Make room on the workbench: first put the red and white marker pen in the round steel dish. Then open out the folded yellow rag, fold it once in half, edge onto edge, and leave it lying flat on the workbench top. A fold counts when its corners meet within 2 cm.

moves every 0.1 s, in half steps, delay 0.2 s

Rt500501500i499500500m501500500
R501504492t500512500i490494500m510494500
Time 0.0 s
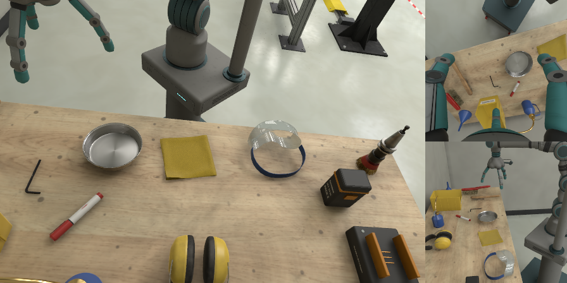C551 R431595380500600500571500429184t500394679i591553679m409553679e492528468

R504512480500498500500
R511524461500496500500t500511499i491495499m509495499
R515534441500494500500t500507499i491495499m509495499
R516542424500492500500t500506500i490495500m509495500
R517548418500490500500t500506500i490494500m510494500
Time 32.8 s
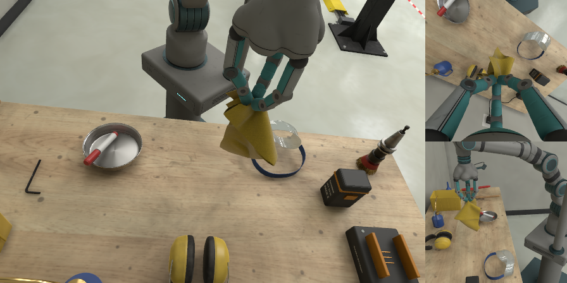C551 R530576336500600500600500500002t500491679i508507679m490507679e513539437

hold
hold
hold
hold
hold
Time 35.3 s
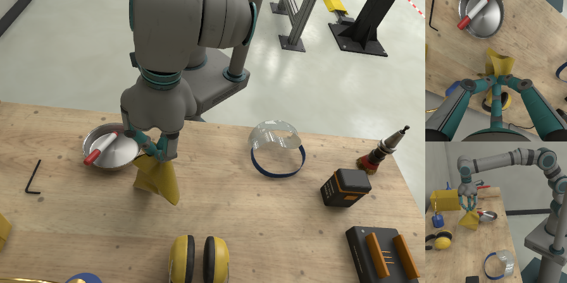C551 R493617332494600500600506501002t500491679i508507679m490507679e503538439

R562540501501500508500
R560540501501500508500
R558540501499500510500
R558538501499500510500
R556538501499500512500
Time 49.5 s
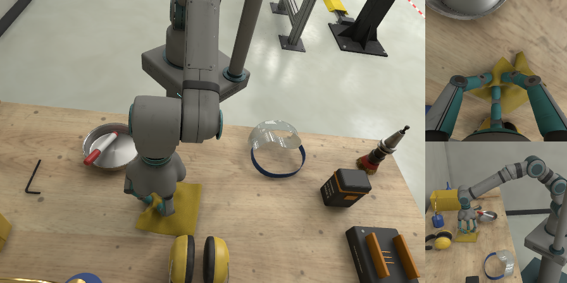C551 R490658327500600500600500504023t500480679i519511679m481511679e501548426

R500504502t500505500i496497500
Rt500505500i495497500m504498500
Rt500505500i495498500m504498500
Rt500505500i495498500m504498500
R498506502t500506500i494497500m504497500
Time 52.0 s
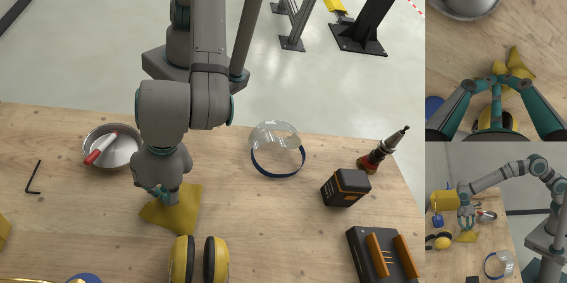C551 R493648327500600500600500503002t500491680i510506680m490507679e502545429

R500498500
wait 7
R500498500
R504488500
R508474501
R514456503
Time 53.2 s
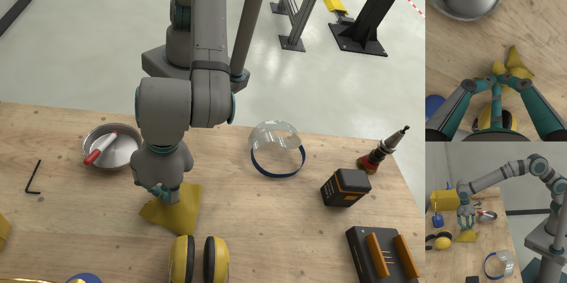C551 R493648327500600500600500503002t500491680i510506680m490507679e502545429

R518440503
R524426504
R531416506502500500500
R537414505502502500500
R543418507
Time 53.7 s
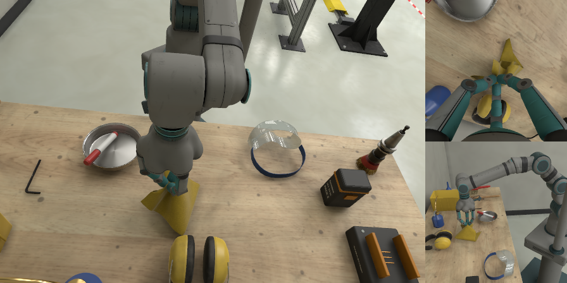C551 R498632328500600500600500503002t500491680i510506680m490507679e504541434

R545418506
R549420506
R553424508502502500500
R557426509
R559428509
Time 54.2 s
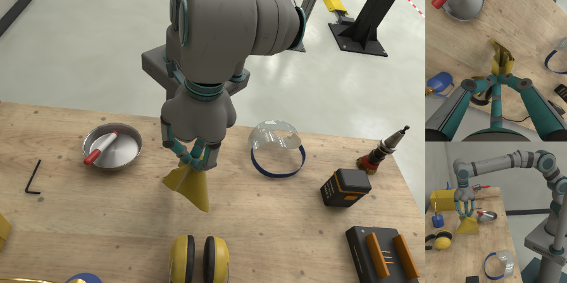C551 R511610329500600500600500502002t500491680i510506680m490507679e507539437

R561432509
R555440510500502500500
R547450508
R535464505
R524478502
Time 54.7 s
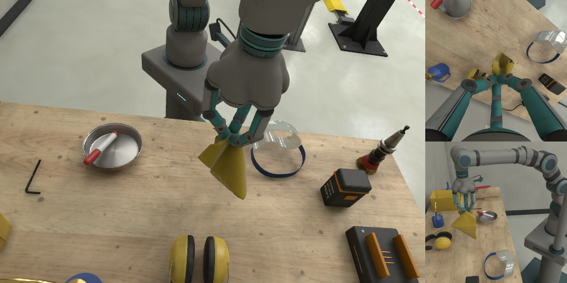C551 R526592332499600500600501501002t500491680i510506680m490507679e512539436

R512486501
hold
hold
hold
hold
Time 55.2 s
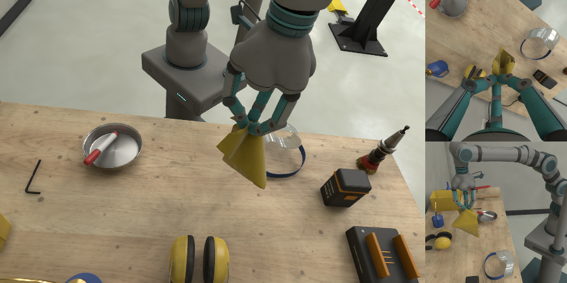C551 R531587332499600500600501501002t500491680i510506680m490507679e514540435

hold
hold
hold
hold
hold
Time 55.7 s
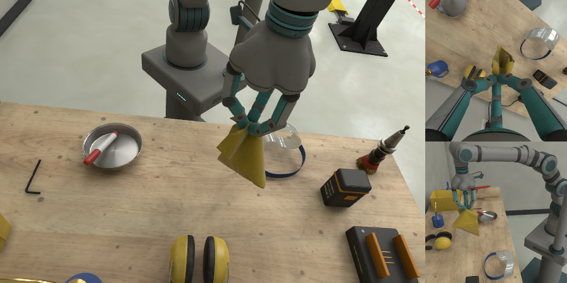C551 R531587332499600500600501501002t500491680i510506680m490507679e513540435

hold
hold
hold
hold
hold
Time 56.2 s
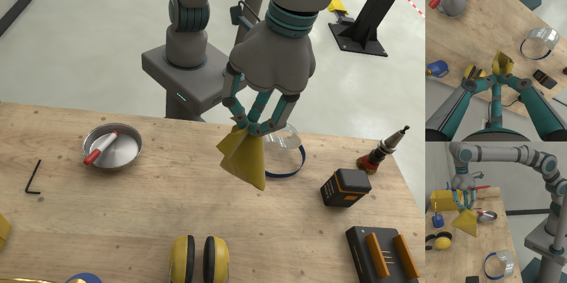C551 R531587332499600500600501501002t500491680i510506680m490507679e513540435

hold
hold
hold
R500500500500506498500
R500500500500516498500
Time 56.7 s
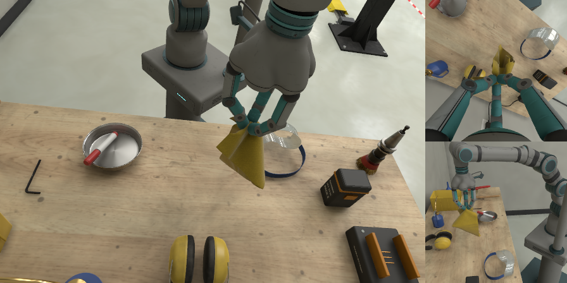C551 R531587332499600500600501501002t500491680i510506680m490507679e513540435

R498500500500528498500
R500500502500540500500
R500498502500552500500
R500498500500564500500
R498498500502576500500
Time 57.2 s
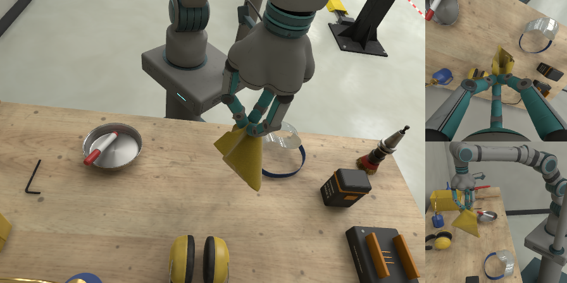C551 R531587333500600500597500475002t500491680i510506680m490507679e513540436

R500500500502584500500
R500500500500590500500
R500500500500594500500
R500500500500594500500
R500500500500594500500
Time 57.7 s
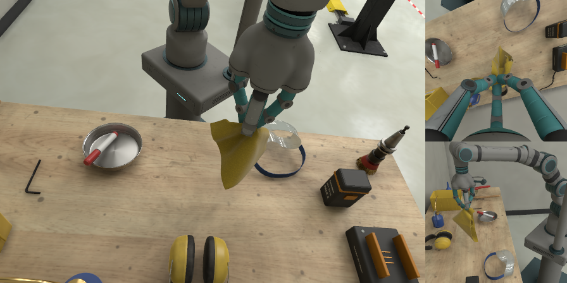C551 R531587333501600500544500410002t500491680i510506680m491508679e513540436

R500498500500594500500
R500498500502596500500
R500498500502594500500
R500500500500590500500
R500500500500582500500
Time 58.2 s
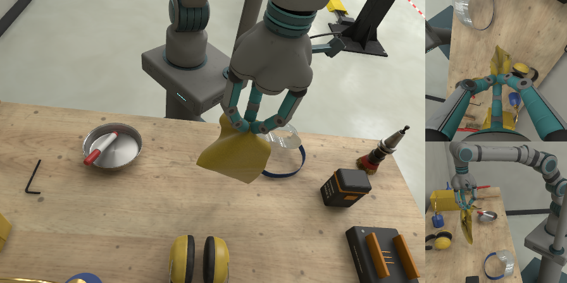C551 R531587332501600501457501410002t500491680i511505680m491508679e513540435

R500500500500574500500
R498500500500564500500
R500498502500552500500
R500498500500538500500
R500498500500524500500
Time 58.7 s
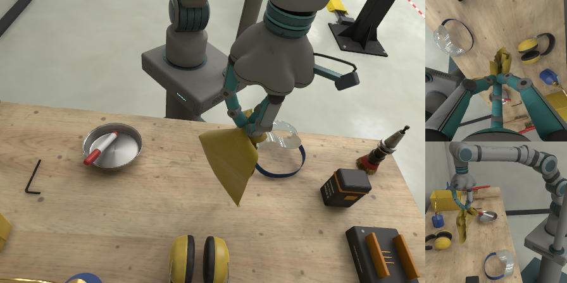C551 R531587332501600500413501451002t500491680i511504680m492508679e513540436

R500500500500512500500
hold
hold
hold
hold
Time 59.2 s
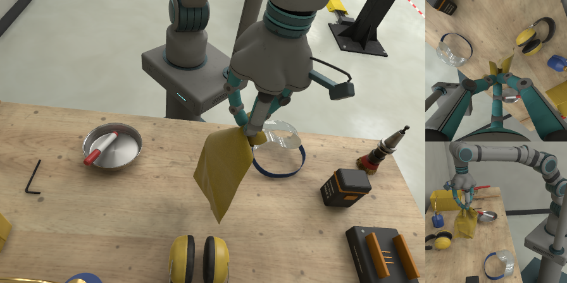C551 R531587332501600500406501466002t500491680i511504680m492509679e513540435

hold
hold
hold
hold
hold
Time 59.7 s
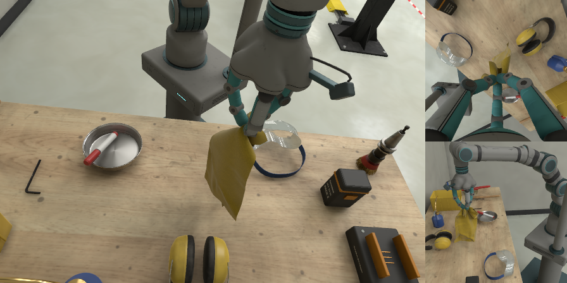C551 R531587332501600500406501465002t500491680i511504680m492509679e513540436

hold
hold
hold
hold
hold
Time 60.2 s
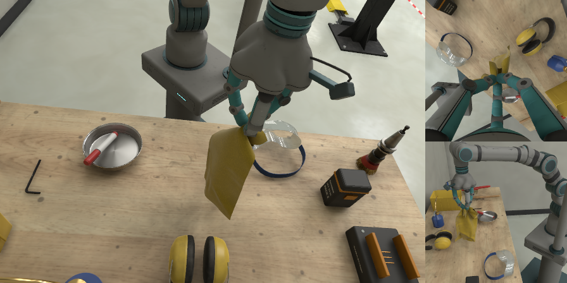C551 R531587332501600500406501465002t500491680i511504680m492509679e513540436

hold
hold
hold
hold
hold
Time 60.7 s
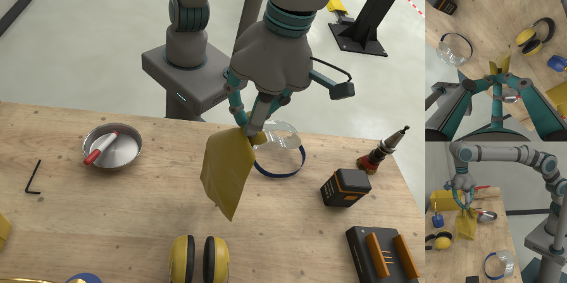C551 R531587332501600500406501465002t500491680i511504680m492509679e513540436

hold
hold
hold
hold
hold
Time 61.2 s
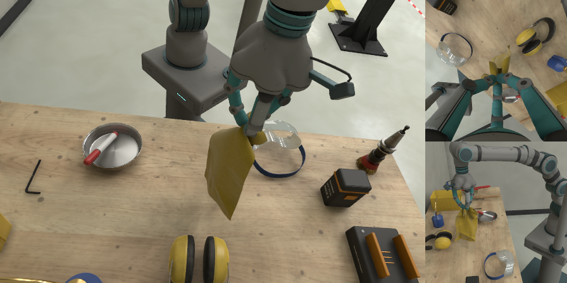C551 R531587332501600500406501465002t500491680i511504680m492509679e513540436

hold
hold
hold
hold
hold
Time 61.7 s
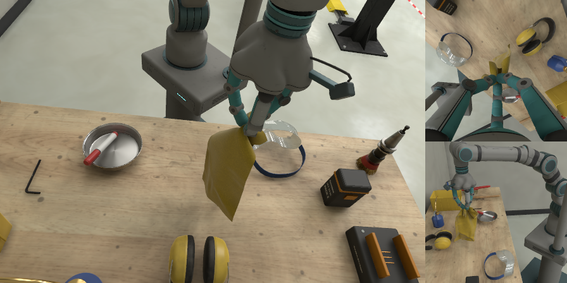C551 R531587332501600500406501465002t500491680i511504680m492509679e513540436

hold
hold
R488500503
R476500506
R461500509500502500500
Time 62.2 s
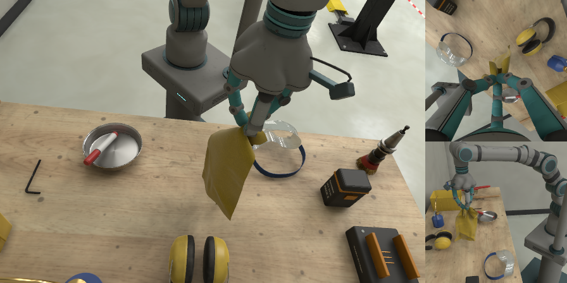C551 R531587333501600500406501465002t500491680i511504680m492509679e513540436

R449500512
R435502515500500502500
R425502516
R421502516
R421500518
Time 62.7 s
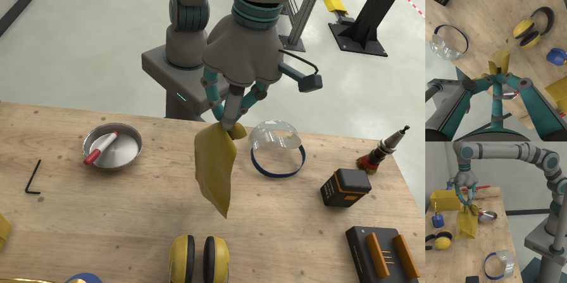C551 R515588336500600500406500466002t500491680i511504680m492509679e507536441

R421502518
R421504518
R427510518
R435520515
R445534513
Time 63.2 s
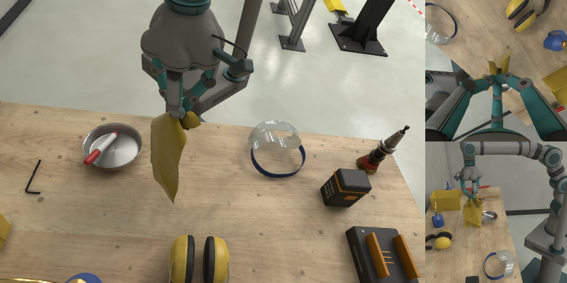C551 R495589341501600500406501466002t500491680i511504680m492509679e501534447

R459546509
R480556506500502502500
R500562502500506502500
R526564498500506502500
R546560492498506500500
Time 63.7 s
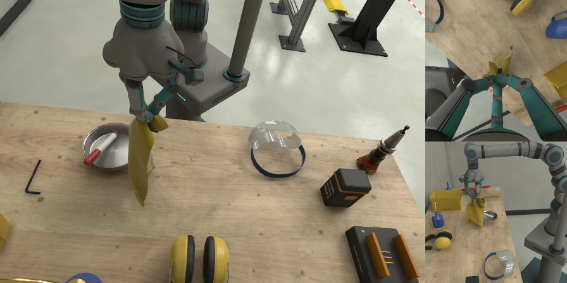C551 R485601343500600501406500467002t500491680i511504680m492509679e499533449

R555556489498508500500
R559554489500508500500
R561552489500508500500
R561550489498508500500
R563552489498506500500
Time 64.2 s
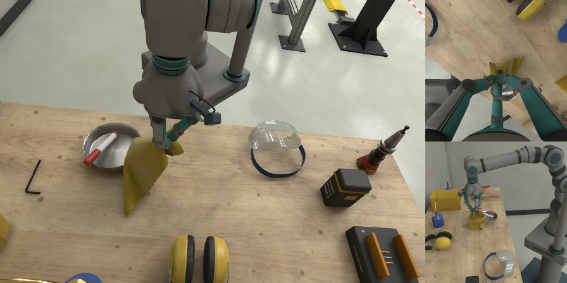C551 R498617341499600500404500473002t500491680i511504680m492509679e503535446

R563552489500506498500
R561550489500506498500
R561550487498506498500
R561552489500506500500
R561550489500506500500
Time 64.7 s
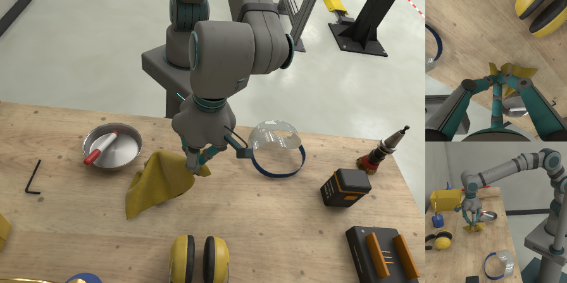C551 R517633337499600500402499480002t500491680i511504680m492509679e508538441

R561550489498506498500
R561550489498508498500
R561552489500508498500
R559550489500506498500
R551546490498506500500
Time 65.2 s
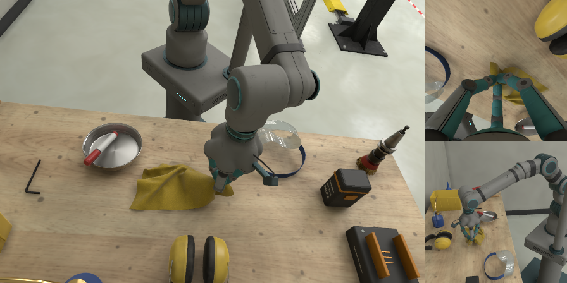C551 R534647334499600501401499487002t500491680i511504680m492509679e515544434

R540542493498506500500
R528534496500504498500
R518522497500504498500
R510510499
hold
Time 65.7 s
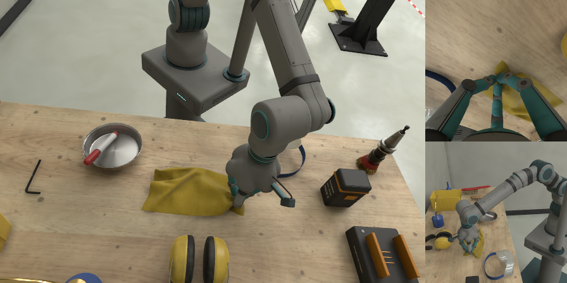C551 R543657332499600501400499491002t500491680i511504680m492509679e520549429

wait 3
Rm527480477
Rt500516488i476489482m518486484
Rt500496496i496500494m500496495
Rt500483500i510508499m486504500
Rt500482500i512511500m484506501
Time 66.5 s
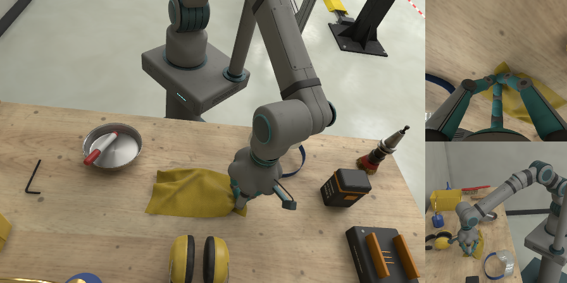C551 R544658332500600500400500491003t500490680i512504679m492508678e520549429

Rt500484501i515511502m483508503
Rt500495500i507505502m493504502
Ri502501501
Rt500502500m501500500
hold
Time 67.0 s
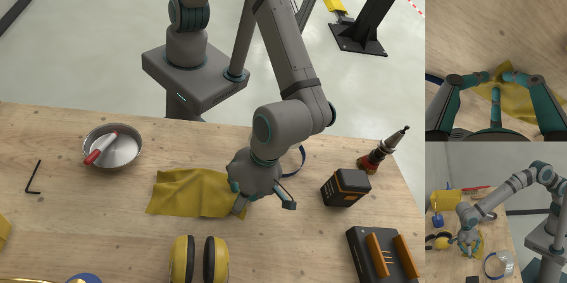C551 R544658332500600500400500492037t500472679i525514679m475514679e520549429

hold
R502486500
R504470500
R504446500
R496432498i499499500
